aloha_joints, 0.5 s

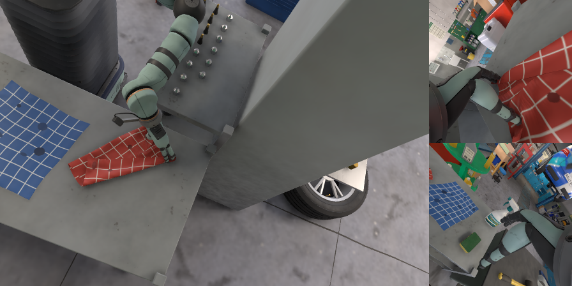R joints 141 45 -91 110 -110 93 -114, 404 23 1200, 0 0 -100, 100 0 0, 81, tips 13 -10 103, 18 89 104, 3 90 105. L joints 24 84 -29 89 70 -86 109, 456 608 892, -3 4 -100, -42 -91 -2, 81, tips 12 10 103, 18 -90 104, 4 -90 105. Torso joints 250. Camera 775 655 1765, -43 11 -90, -33 90 27
[0.427, 1.468, -0.512, 1.552, 1.228, -1.497, 1.901, 1.00, 0.012, 0.010, 0.103, 0.018, -0.090, 0.104, 0.004, -0.090, 0.105, 2.468, 0.777, -1.586, 1.912, -1.920, 1.625, -1.985, 1.00, 0.013, -0.010, 0.103, 0.018, 0.089, 0.104, 0.003, 0.090, 0.105, 0.250]

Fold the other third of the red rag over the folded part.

[0.439, 1.483, -0.503, 1.548, 1.250, -1.510, 1.887, 1.00, 0.013, 0.008, 0.104, 0.018, -0.090, 0.104, 0.003, -0.090, 0.105, 2.469, 0.779, -1.585, 1.914, -1.920, 1.625, -1.985, 1.00, 0.013, -0.010, 0.103, 0.018, 0.089, 0.104, 0.003, 0.090, 0.105, 0.250]
